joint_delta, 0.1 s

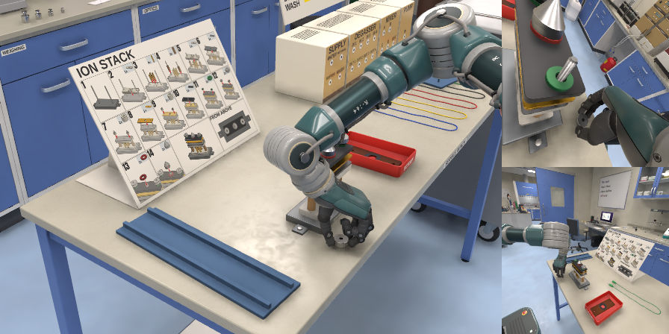R joints 100 54 -122 110 -81 100 19, 379 -277 17, 0 0 -100, -81 -58 0, 21, tips 15 27 125, 24 62 126, 6 64 126, -10 40 66, -21 39 59. Torso joints 676. Base. Camera 167 528 636, 38 -78 -50, -90 -44 0

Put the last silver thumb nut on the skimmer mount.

R510506503512497507494485t501506498i499496499m500498499l500500500 B500500500
